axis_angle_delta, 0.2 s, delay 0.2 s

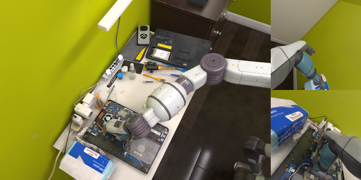R 849 310 774, 0 0 -100, 100 0 0, 21, tips 24 29 133, 25 87 135, 8 54 93. L 630 605 1034, 95 -22 -22, -20 -97 12, 119, tips 21 13 152, 30 -130 154, 6 -130 154. Camera 554 599 1948, 25 -42 -87, -88 -48 -2

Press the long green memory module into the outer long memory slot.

right position: 0.0 0.0 -0.7; gripper: 2.1; thumb: 0.1 0.0 0.0; index: 0.0 0.0 0.0; middle: 0.0 0.0 0.1
left position: 0.0 0.0 0.0
